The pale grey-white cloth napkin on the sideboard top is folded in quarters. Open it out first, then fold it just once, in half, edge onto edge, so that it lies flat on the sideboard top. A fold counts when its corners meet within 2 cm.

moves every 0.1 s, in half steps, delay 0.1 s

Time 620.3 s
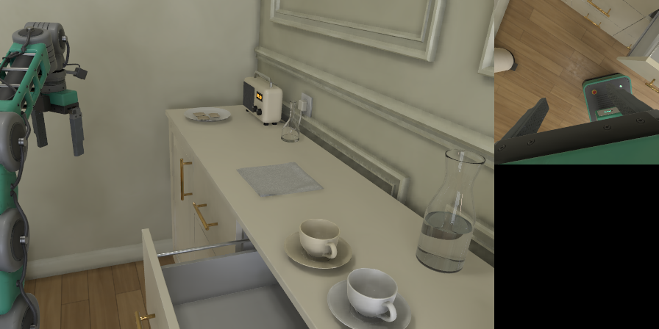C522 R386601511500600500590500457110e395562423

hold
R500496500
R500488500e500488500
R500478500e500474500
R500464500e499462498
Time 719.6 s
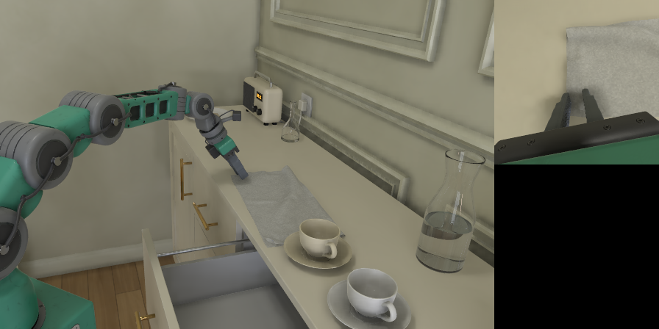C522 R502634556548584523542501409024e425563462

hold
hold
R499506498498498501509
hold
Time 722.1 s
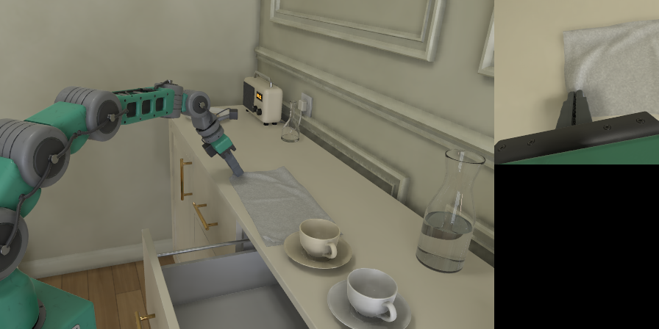C522 R500633555548585523542500409003e424560461

hold
hold
R500506500500500500497e503490501
R500512500500500500524
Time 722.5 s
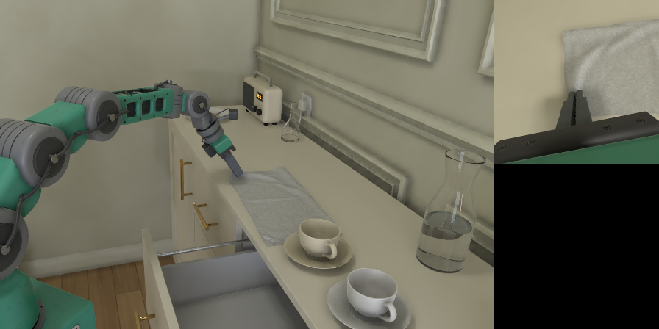C522 R500633555548585523542500409003e424560461

hold
R499508498
hold
hold
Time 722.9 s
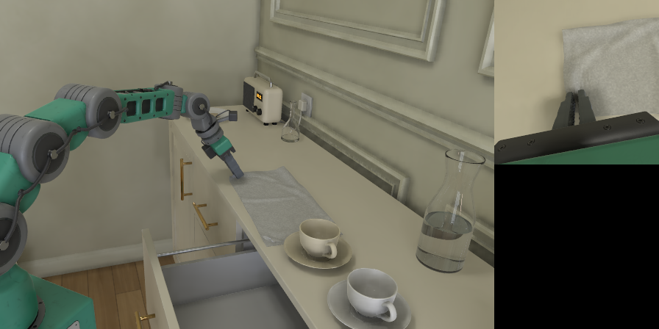C522 R500634555548584523542500409014e424559461

hold
hold
R498504505
R496504511
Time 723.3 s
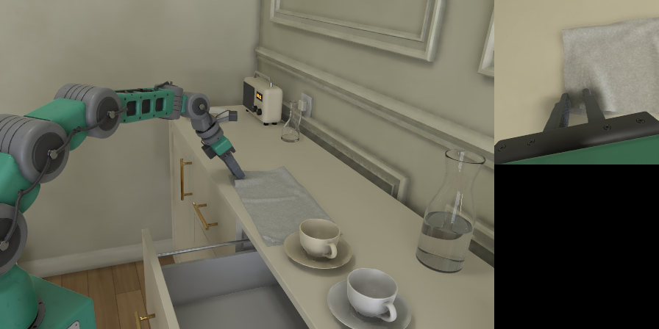C522 R500634555548584523542500409026e424559461

R494504511
R493502510
R496494506
R500482504498498501500
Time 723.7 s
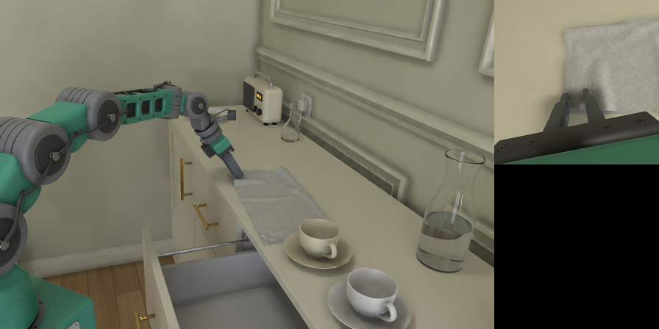C522 R499634557548585523542500409027e424561462

R506470499500492500500
R509466496500486500500
R507478497
hold
